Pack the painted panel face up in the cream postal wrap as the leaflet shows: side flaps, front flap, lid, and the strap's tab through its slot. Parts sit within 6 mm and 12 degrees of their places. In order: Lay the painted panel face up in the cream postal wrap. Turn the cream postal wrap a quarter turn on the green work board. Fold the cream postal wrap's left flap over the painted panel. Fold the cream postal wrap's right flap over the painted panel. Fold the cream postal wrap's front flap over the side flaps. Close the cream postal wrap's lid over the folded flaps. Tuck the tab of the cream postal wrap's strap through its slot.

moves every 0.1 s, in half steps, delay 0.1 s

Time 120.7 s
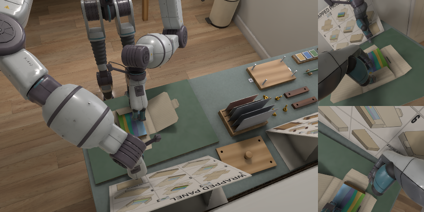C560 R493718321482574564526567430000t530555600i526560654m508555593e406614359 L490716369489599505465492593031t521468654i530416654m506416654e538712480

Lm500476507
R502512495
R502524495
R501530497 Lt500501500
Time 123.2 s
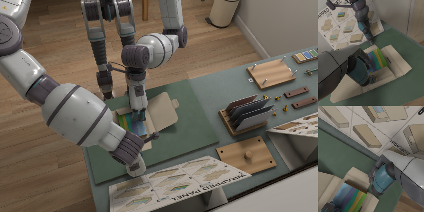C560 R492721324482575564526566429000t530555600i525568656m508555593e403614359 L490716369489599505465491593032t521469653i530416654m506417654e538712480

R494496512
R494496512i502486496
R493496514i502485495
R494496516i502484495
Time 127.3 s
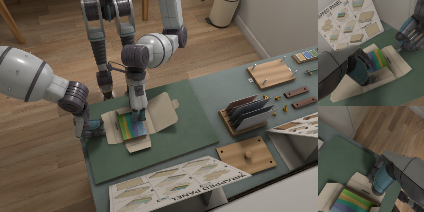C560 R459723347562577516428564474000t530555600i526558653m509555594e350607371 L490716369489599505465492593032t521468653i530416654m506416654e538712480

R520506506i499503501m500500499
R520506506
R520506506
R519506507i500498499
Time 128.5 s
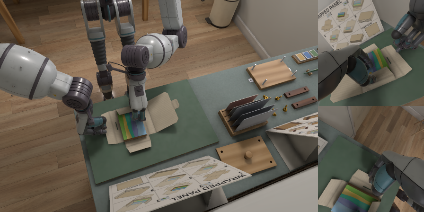C560 R461719348561578515427563474000t530555600i524570656m509555593e352605371 L490716369489599505464492593032t521469653i530416654m506416654e538712480

R524492508i503482494e511492495
R525494510i503480493
R529496510i503478493
R528498509i503478492 Lt501499500
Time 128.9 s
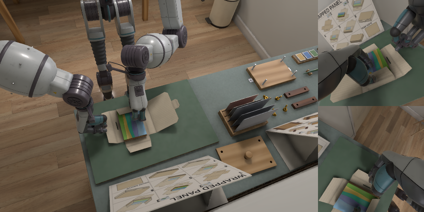C560 R462716348561578515426563474000t530555600i524568656m509555593e353603370 L490716369489599505464492593032t521469653i530416654m505415654e538712480

R521492508 Lm501479507
R512486503 Lm501480507
R505492497i501494498
Ri500502501 Lm501481506
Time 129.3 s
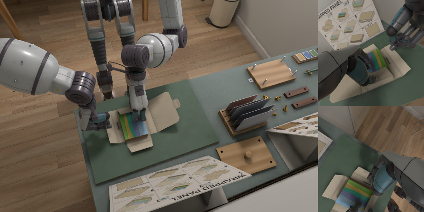C560 R465713350562577516427564474000t530554600i527552650m509555593e353603370 L491716369489599504464492593032t522468653i530416654m506414655e538712480

Ri499504502
Ri499504501 Lm501481506
Ri499503501 Lm500482506
R500504496i500501500
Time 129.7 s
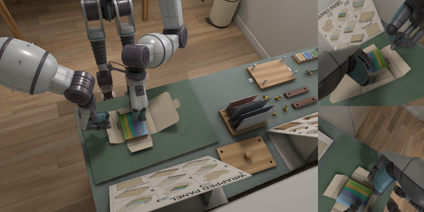C560 R465712349562577516428564474000t530554600i526559653m509555593e352603370 L491716369489599504464492593032t522468653i530416654m506415655e538712480

hold
R497504495
Ri500501500 Lm500483506
hold
Lt499499500
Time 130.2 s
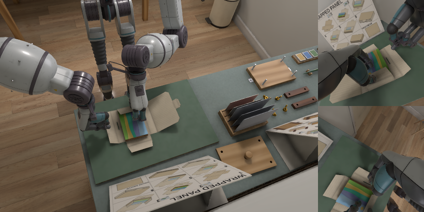C560 R464713349562577516428564474000t530554600i526559653m509555593e352603371 L491716369489599504464492593032t522468653i530416654m506415655e538712480

Lt499499499
R509504500500500504500 L497528499
R522506505497500512500 L497522499m501484505
R532508507493500519500 L497516499503502505500t500499500
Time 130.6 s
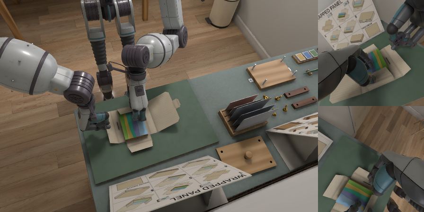C560 R465713350560578516426562474000t530554600i526559653m509555593e355602369 L491715369489599504464492593032t521468653i530416654m506415655e538712480

R537510507493500519500e574488469 L500510500497504504500t500499500m501485505
R530514508495500518500 L499504503489504501500
R522518505496500515500 L500500504477502498500m500487504
R515520504496500511500 L500496504472502498500m500491502
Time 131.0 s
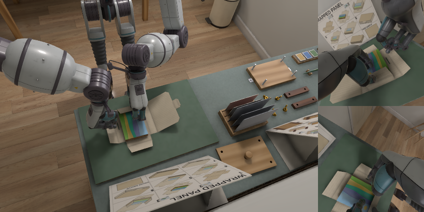C560 R471715351550586512419551471000t530554600i526559653m509555593e369601363 L490715369490600499466497594036t521468653i530416654m506407659e540713484

R510524506497498508500e526522494 L501492506472502498500m499500500
R507524505498500505500e514530498 L502490504477500498500m499511496
R506524504499500503500e511534499 L503498501484500499500m500514495
R505520502499500503500e506526499 L504504498491500500500t500500501m500511496
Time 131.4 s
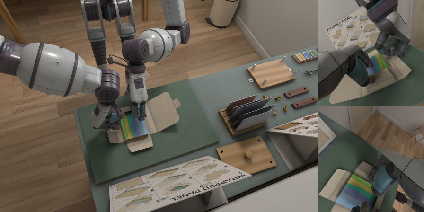C560 R473719352545588511417546470000t530554600i526559653m509555593e373606363 L491712369493598482467515593035t521468653i530416654m505408658e543714492

L503502496496500500500
L500502500
hold
hold
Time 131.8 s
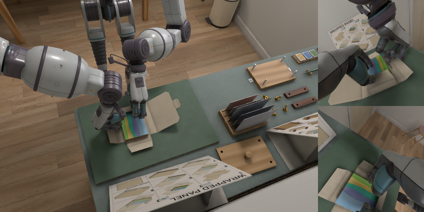C560 R474721352544589510416545470000t530554600i526559653m509555593e374607363 L491712369493597479467518593031t521468654i530416654m506416655e543714493

L500504500
hold
R500504504 L501506502t501501500
hold
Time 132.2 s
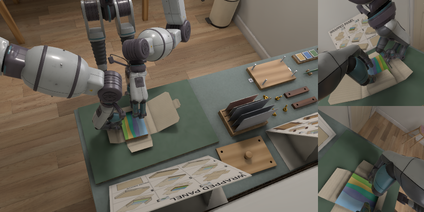C560 R474721352544589510416545470000t530554600i526559653m509555593e373608363 L491713369493597479467518593031t521467654i530416654m506416655e543714493

R500502504 L499504503
hold
hold
R503502501
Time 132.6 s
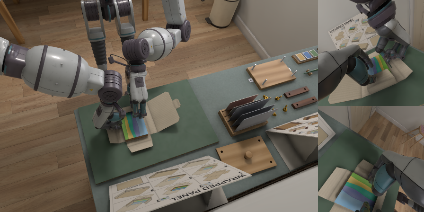C560 R474721353544589510416545470000t530554600i526559653m509555593e373608363 L491713369493597479467518593031t522468654i530416654m506416655e543714494

R508504503
R509502505 Lt500501500
R506502504
R505502502 Lt499501499
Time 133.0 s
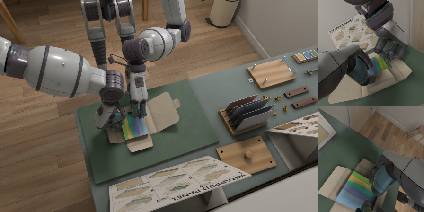C560 R475721353544589510416545470000t530554600i526560654m509555593e375608362 L491713369493597479467518593032t522468653i530416654m506416655e543714494

R505502502 Lt499501499
hold
R500498500i499502501
R491480491501500497500i500501501
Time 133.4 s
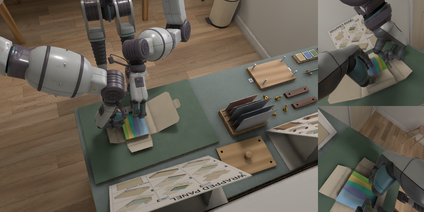C560 R476721353544589511416545470000t530554600i526560654m509555593e375608362 L491713369493597479467518593032t521469652i530416654m506416655e543714494

R483462479502498495500 Lt500500501
R488456466502484495500i500499500
R503462459502466495500e488470503
R516474455499450498500
